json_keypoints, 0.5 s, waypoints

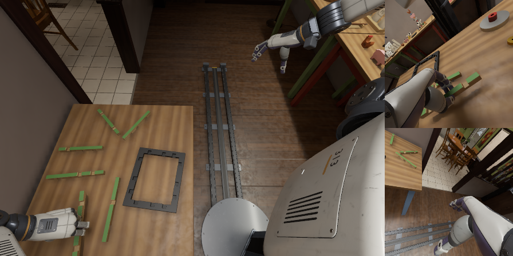R 338 -465 279, 0 0 -100, 100 0 0, 96, tips 15 -12 123, 21 106 124, 4 106 125, -13 107 122, -28 104 102. L 562 362 62, 0 0 -100, 71 70 0, 8, tips 16 -38 122, 23 -61 125, 6 -61 124, -10 -43 56, -22 -42 51. Base. Camera 268 171 733, 27 -44 -86, -82 -57 3
{"right": {"points": [337.7, -464.8, 398.8, 279.7, -464.8, 278.8, 395.7, -464.8, 278.8], "thumb": [14.9, -12.0, 123.1], "index": [21.1, 105.6, 124.2], "middle": [3.9, 106.2, 125.3], "ring": [-12.6, 106.7, 121.6], "little": [-28.1, 104.4, 102.2]}, "left": {"points": [562.1, 362.6, 182.4, 572.0, 372.5, 62.4, 551.7, 352.5, 62.4], "thumb": [15.8, -37.5, 122.3], "index": [23.0, -61.1, 124.6], "middle": [6.0, -60.9, 124.1], "ring": [-10.1, -43.4, 55.8], "little": [-21.9, -41.8, 51.3]}, "base": [0.0, 0.0, 0.000]}

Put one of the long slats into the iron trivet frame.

{"right": {"points": [337.4, -465.0, 398.9, 279.5, -464.9, 278.8, 395.5, -464.9, 278.9]}, "left": {"points": [561.1, 361.9, 181.9, 568.3, 369.2, 61.9, 554.1, 355.1, 61.9], "thumb": [17.9, -57.9, 113.8], "index": [21.8, -49.6, 120.2], "middle": [5.5, -50.4, 119.6], "ring": [-10.3, -43.7, 55.6], "little": [-21.5, -41.8, 51.3]}, "base": [8.6, -11.5, -0.097]}
